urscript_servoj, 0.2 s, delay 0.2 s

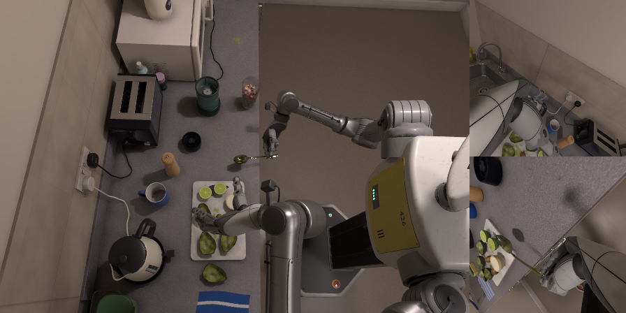R joints -13 17 20 112 74 -97 76, 381 -304 957, 2 100 -7, 35 -7 -93, 0, tips 17 42 134, 25 56 136, 7 54 134, -11 47 60. L joints 94 51 -55 117 -118 90 -30, 582 -4 1443, 41 -68 -61, -72 -65 25, 104, tips 9 10 133, 25 -112 135, 6 -113 135, -11 -113 131. Torso joints 935. Camera 564 184 2219, -3 -35 -94, -100 -2 4
servoj([-0.2323, 0.3007, 0.3449, 1.9570, 1.2883, -1.7016, 1.3273]) # right
rq_move(255) # right
set_thumb([0.017, 0.042, 0.134]) # right
set_index([0.025, 0.056, 0.136]) # right
set_middle([0.007, 0.054, 0.134]) # right
set_ring([-0.011, 0.047, 0.060]) # right
servoj([1.6440, 0.8831, -0.9604, 2.0363, -2.0512, 1.5780, -0.5189]) # left
rq_move(0) # left
set_thumb([0.009, 0.010, 0.133]) # left
set_index([0.025, -0.112, 0.135]) # left
set_middle([0.006, -0.113, 0.135]) # left
set_ring([-0.011, -0.113, 0.131]) # left
set_torso([0.935])

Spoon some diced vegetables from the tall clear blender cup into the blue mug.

servoj([-0.2856, 0.2467, 0.3442, 2.1153, 1.1446, -1.5310, 1.1603]) # right
rq_move(254) # right
set_thumb([0.017, 0.062, 0.126]) # right
set_index([0.022, 0.043, 0.131]) # right
set_middle([0.006, 0.048, 0.131]) # right
